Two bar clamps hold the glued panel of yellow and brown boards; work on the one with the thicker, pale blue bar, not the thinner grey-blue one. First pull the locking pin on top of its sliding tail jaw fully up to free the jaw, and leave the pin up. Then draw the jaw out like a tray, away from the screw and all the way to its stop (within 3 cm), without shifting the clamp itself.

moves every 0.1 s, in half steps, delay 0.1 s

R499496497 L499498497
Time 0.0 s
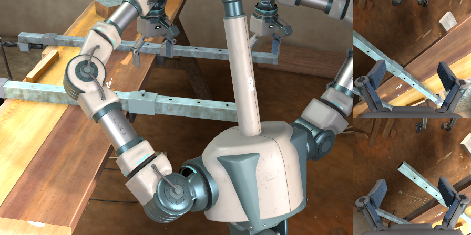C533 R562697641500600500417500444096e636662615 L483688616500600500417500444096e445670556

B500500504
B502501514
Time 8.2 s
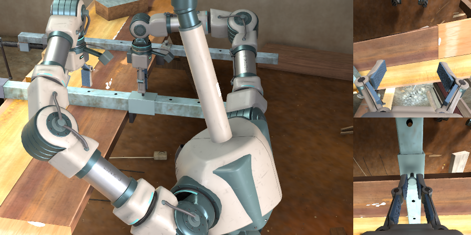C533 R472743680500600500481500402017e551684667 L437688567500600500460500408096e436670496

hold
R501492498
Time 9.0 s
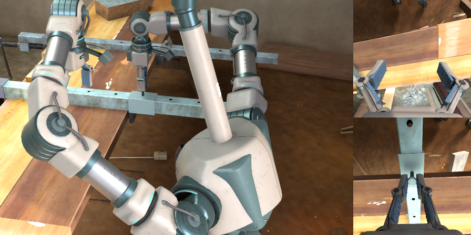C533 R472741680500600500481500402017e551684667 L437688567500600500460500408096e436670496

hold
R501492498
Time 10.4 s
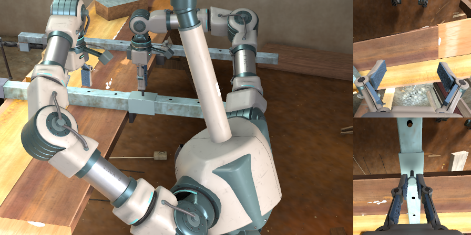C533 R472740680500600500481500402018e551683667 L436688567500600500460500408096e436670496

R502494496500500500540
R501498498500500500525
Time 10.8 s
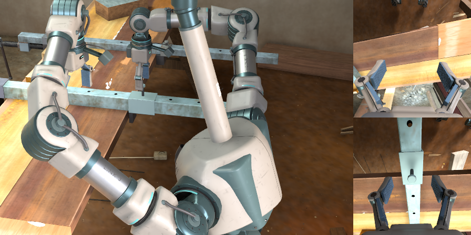C533 R471738680500600500481500402075e551683667 L436688567500600500460500408096e436670496

hold
R501504498
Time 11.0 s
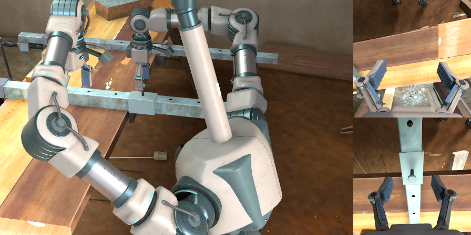C533 R472738680500600500481500402075e551683667 L436688567500600500460500408096e436670496

R501512498
R502522496
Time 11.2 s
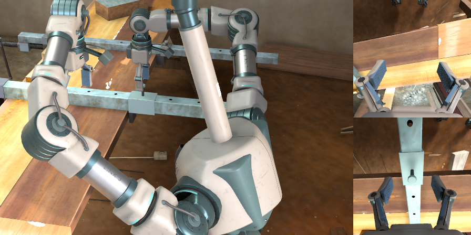C533 R471739680500600500481500402075e551683667 L436688567500600500460500408096e436670496

R502530496
R501536498
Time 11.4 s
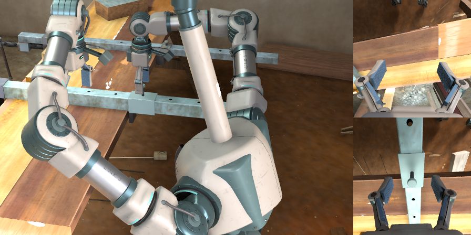C533 R471743680500600500481500402075e551684667 L436688567500600500460500408096e436670496

R501538498
R503536497
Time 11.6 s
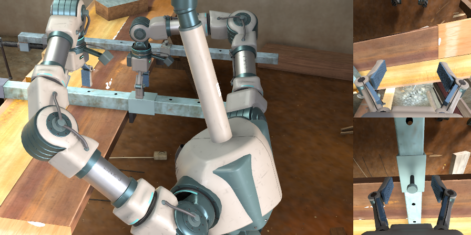C533 R471747680500600500481500402075e551685668 L436688567500600500460500408096e436670496

R503530497
R501522498
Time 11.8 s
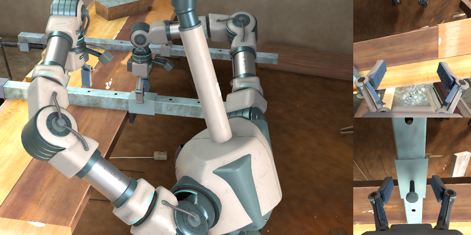C533 R472751680500600500481500402075e551687669 L436688567500600500460500408096e436670496

R502514496
R502506496
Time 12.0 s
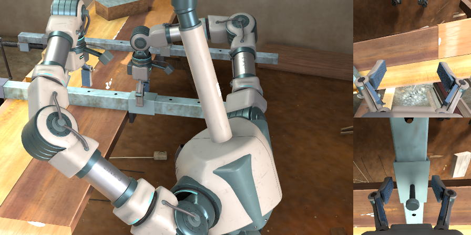C533 R471754680500600500481500402075e551688669 L437688567500600500460500408096e436670496

hold
hold
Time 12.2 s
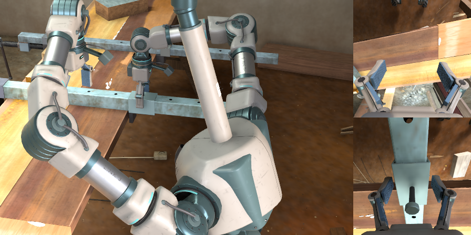C533 R472755680500600500481500402075e551688669 L437688567500600500460500408096e436670496

hold
R501494498500500500474
hold
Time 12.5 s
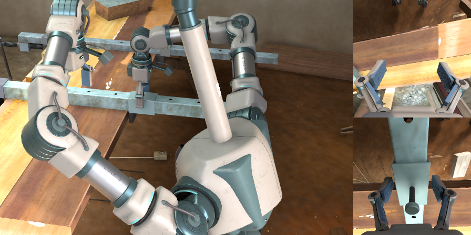C533 R471755680500600500481500402074e551688669 L436688567500600500460500408096e436670496

hold
hold
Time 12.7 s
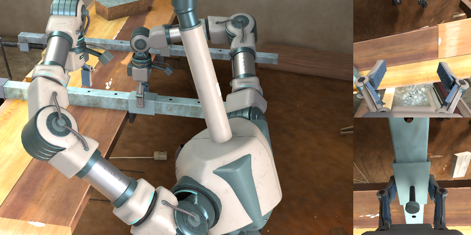C533 R471755680500600500481500402055e551688669 L436688567500600500460500408096e436670496

hold
hold
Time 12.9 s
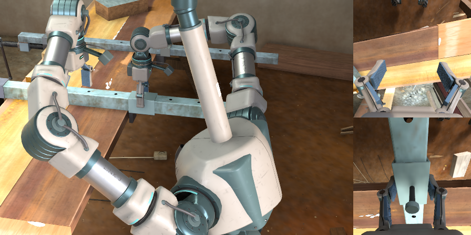C533 R471755680500600500481500402055e551688669 L436688567500600500460500408096e436670496

hold
hold
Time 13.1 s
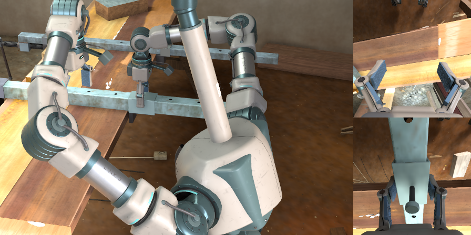C533 R471755680500600500481500402055e551688669 L436688567500600500460500408096e436670496

R509496495
R518496495
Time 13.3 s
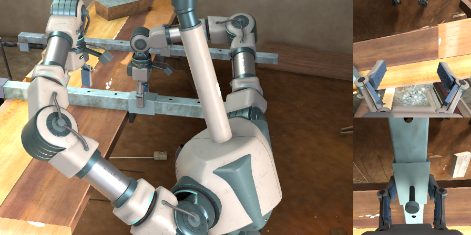C533 R471755680500600500481500402055e551688669 L436688567500600500460500408096e436670496

R527496493
R533496491
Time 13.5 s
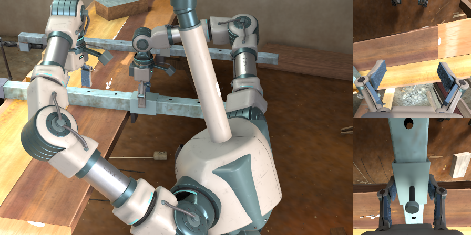C533 R473755679500600500481500402055e553689670 L436688567500600500460500408096e436670496

R530496492
R520498494
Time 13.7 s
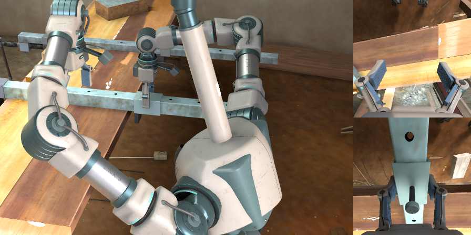C533 R477755679500600500481500402055e556690670 L436688567500600500460500408096e436670496

R511498496
R506498496
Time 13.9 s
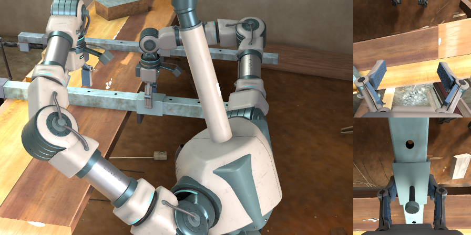C533 R478755679500600500481500402055e558691670 L437688567500600500460500408096e436670496

hold
hold
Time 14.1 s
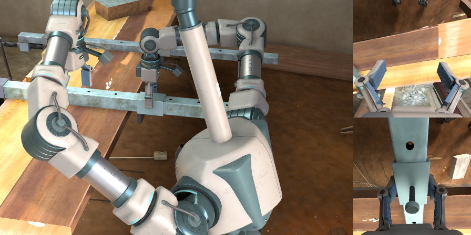C533 R479755679500600500481500402055e559692670 L436688567500600500460500408096e436670496

R509498495
R519498493
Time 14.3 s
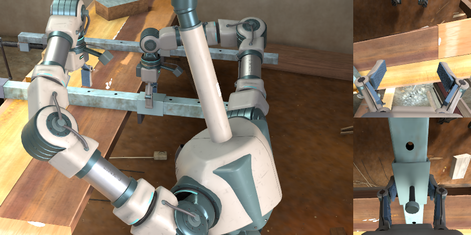C533 R479755678500600500481500402055e559692670 L436688567500600500460500408096e436670496

R530498492
R538496489
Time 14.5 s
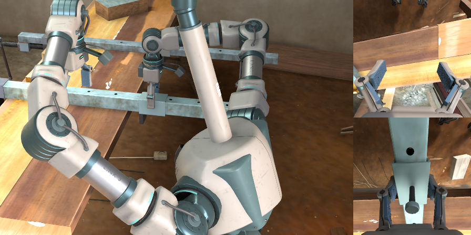C533 R481755678500600500481500402055e561693671 L436688567500600500460500408096e436670496

R544496489
R549496489
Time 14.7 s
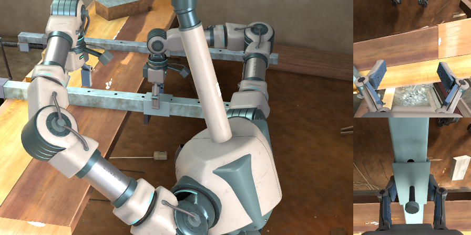C533 R485755677499600500481500402055e565696671 L436688567500600500460500408096e436670496

R547496488
R543496489
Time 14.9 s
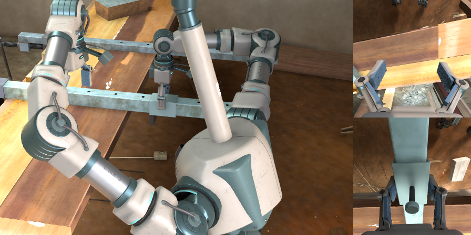C533 R490755676499600500481500402055e570701672 L436688567500600500460500408096e436670496

R531498490
R521498492
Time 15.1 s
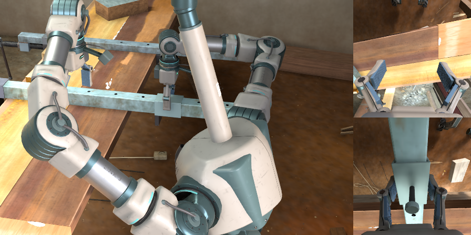C533 R494755676499600500481500402055e574708672 L437688567500600500460500408096e436670496

hold
hold
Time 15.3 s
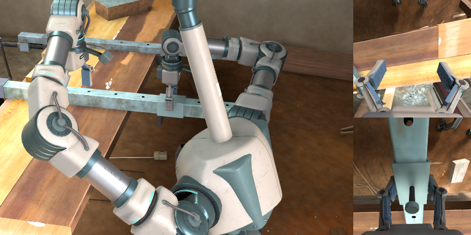C533 R496755675499600500481500402055e575712673 L437688567500600500460500408096e436670496

R504498495
hold
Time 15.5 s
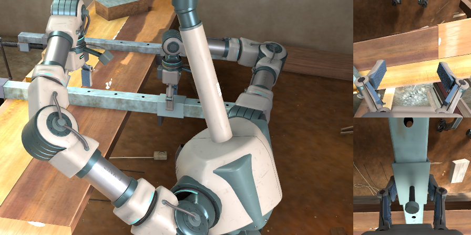C533 R496755675499600500481500402055e575713673 L436688567500600500460500408096e436670496

R507498494
R514498493
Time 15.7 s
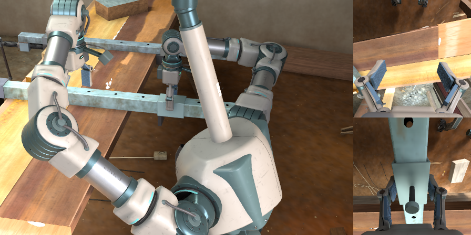C533 R496755675499600500481500402055e575713673 L436688567500600500460500408096e436670496

R524498491
R534496489e500590504
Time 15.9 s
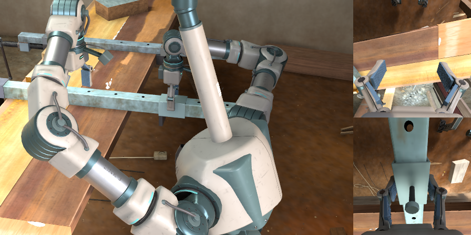C533 R497755675499600500481500402055e576716673 L436688567500600500460500408096e436670495

R539498487e498590499
R539498487e510552493
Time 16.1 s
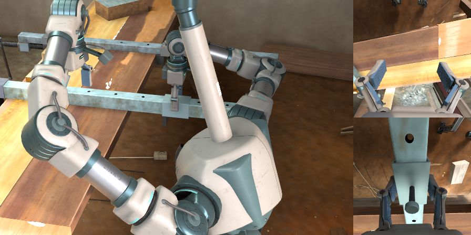C533 R501755674500600500481500402055e576727673 L436688567500600500460500408096e436670495

R529498489e514516493
R517498492e513498495
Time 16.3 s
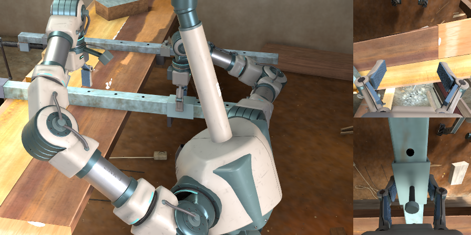C533 R505755674499600500481500402055e577734673 L436688567500600500460500408096e436670495

hold
hold
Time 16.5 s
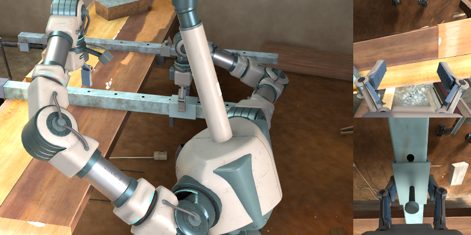C533 R506755673499600500481500402055e578735672 L436687567500600500460500408096e436670495

hold
R510498493e510496498
